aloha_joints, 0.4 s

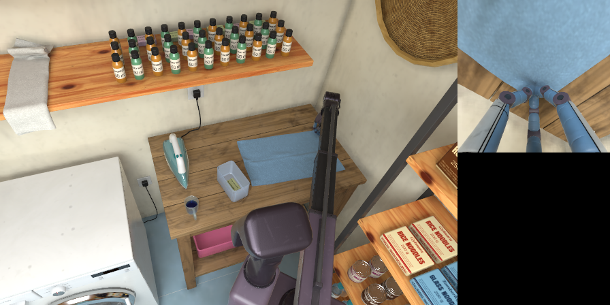R joints -11 272 267 -1 -89 -44, 1018 177 17, 3 -2 -100, 57 82 0, 0, tips 0 -3 147, 3 5 147, -12 8 148. Torso joints 622. Camera -288 156 1250, 59 25 -77, 44 -90 4
[-0.187, 0.272, 0.267, -0.026, -1.549, -0.771, 0.00, 0.000, -0.003, 0.147, 0.003, 0.005, 0.147, -0.012, 0.008, 0.148, 0.622]

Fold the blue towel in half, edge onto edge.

[-0.248, 0.242, 0.237, -0.283, -1.304, -0.672, 0.38, 0.000, 0.031, 0.119, -0.036, -0.021, 0.103, 0.029, -0.017, 0.106, 0.622]
